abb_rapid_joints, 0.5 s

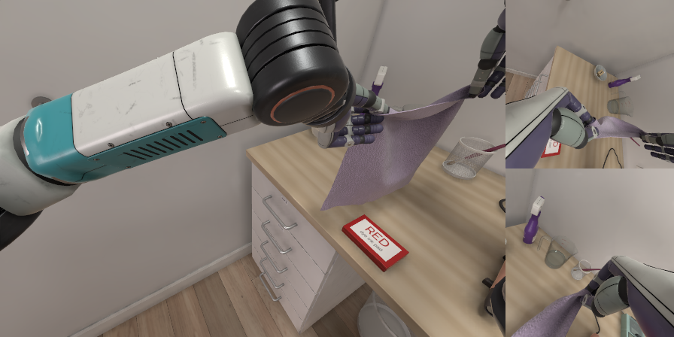R joints 48 130 -33 117 86 -89 91, 282 -590 1072, 0 0 -100, 3 -100 0, 0, tips 15 42 123, 19 53 120, 5 49 123, -12 48 120, -28 50 106. L joints 92 -7 -73 111 53 -65 164, 318 -353 1068, -30 -94 -18, -75 11 66, 0, tips 14 -42 123, 19 -53 120, 4 -50 124, -12 -48 120, -28 -50 106. Torso joints 287. Camera 149 -43 1204, 67 -39 -63, -50 -86 0
T_ROB_R: MoveAbsJ [48.1,130.0,-33.5,116.9,85.5,-88.7,90.7], vmax, fine, tool0;
T_ROB_R: g_MoveTo 0.0;
T_ROB_R: Set_thumb [15.1,41.8,123.1];
T_ROB_R: Set_index [19.2,53.0,120.4];
T_ROB_R: Set_middle [5.1,48.8,123.4];
T_ROB_R: Set_ring [-12.3,47.5,119.6];
T_ROB_R: Set_little [-28.2,50.0,106.2];
T_ROB_L: MoveAbsJ [92.2,-7.0,-72.8,110.7,53.0,-64.7,163.5], vmax, fine, tool0;
T_ROB_L: g_MoveTo 0.0;
T_ROB_L: Set_thumb [14.3,-41.6,123.1];
T_ROB_L: Set_index [19.2,-53.2,120.5];
T_ROB_L: Set_middle [4.3,-49.8,123.7];
T_ROB_L: Set_ring [-12.2,-48.0,119.8];
T_ROB_L: Set_little [-28.0,-49.9,106.1];
Set_torso [287.2];

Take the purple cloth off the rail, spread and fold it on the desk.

T_ROB_R: MoveAbsJ [48.0,129.9,-33.3,116.9,85.6,-88.8,90.8], vmax, fine, tool0;
T_ROB_R: Set_thumb [18.4,67.3,110.3];
T_ROB_R: Set_index [19.7,40.8,115.8];
T_ROB_R: Set_middle [4.9,40.7,119.6];
T_ROB_R: Set_little [-28.1,49.9,106.5];
T_ROB_L: MoveAbsJ [92.2,-6.9,-72.7,110.7,53.1,-64.7,163.4], vmax, fine, tool0;
T_ROB_L: Set_thumb [18.2,-67.5,109.8];
T_ROB_L: Set_index [19.6,-40.7,115.7];
T_ROB_L: Set_middle [4.6,-41.1,118.9];
T_ROB_L: Set_ring [-12.1,-48.2,119.7];
T_ROB_L: Set_little [-27.9,-49.8,106.5];
